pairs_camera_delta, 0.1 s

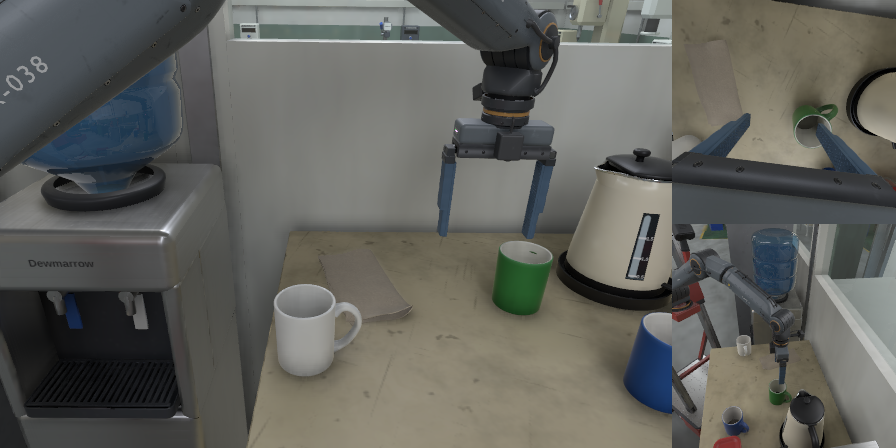R 234 6 727, -2 91 42, 100 3 -1, 122. Camera 439, 1 -91 -42

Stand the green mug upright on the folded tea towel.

position x=+43 y=+6 z=-9 rotation rx=-0.4 ry=+7.0 rz=+2.8 grip=+4
